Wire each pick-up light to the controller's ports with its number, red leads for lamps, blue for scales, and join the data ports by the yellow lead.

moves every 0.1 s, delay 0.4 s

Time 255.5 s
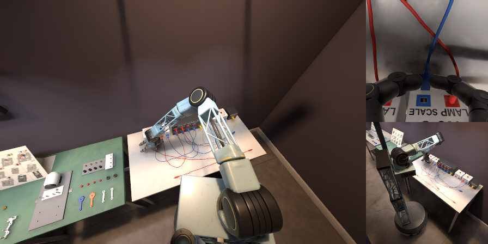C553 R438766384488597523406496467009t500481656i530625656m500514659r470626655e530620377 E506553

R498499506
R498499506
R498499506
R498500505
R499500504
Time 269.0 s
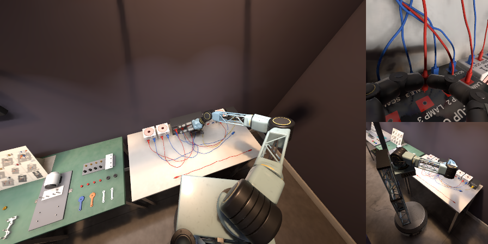C553 R518752413444583497420445474003t500483657i530626655m500509660r470617664e639647347 E506553

R498498508e496510501
R498499508499500501500
R498500506
R498499506
R498500505
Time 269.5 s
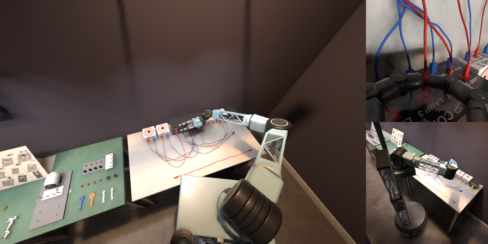C553 R518751416442581492423442476003t500483657i530626655m500509660r470617664e637651348 E506553

R499500505
R499500504
hold
hold
hold
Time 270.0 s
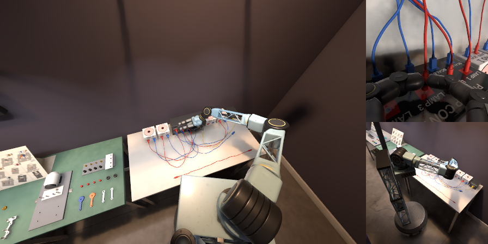C553 R517751419441581492423441476003t500483657i530626655m500509660r470617664e635653349 E506553

R500499503
R500499505
R499499507
R498499509
R498499509
R498499510
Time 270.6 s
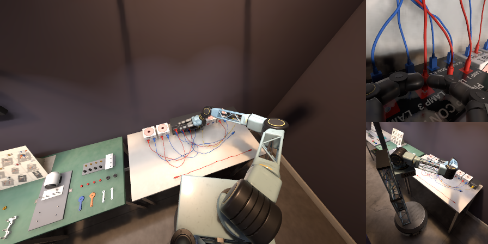C553 R517751419441581492423441476003t500483657i530626655m500510660r470617664e635653349 E506553

R498499509
R499498509
hold
hold
R500499505
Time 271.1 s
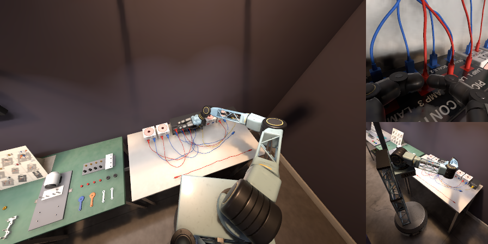C553 R516751421441581492423441476003t500483657i530626655m500509660r470617663e633653351 E506553

R501499502
R502499500
R502499499
R502499499
hold
hold
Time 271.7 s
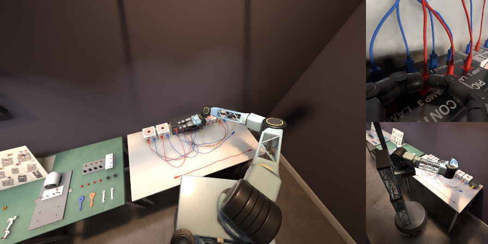C553 R516751421441581492423441476003t500483657i530626655m500510660r470617663e634652350 E506553

Rt500509495m500485491
Rt500499500m500499500r500501500
R501499499501500500500m500501500
R501499499501501500500t500499500
R500500499501501501500t500499500m500500499r500499501
Rt500498500m500501499r500497502
R500499500t500495500m500505499r500499501
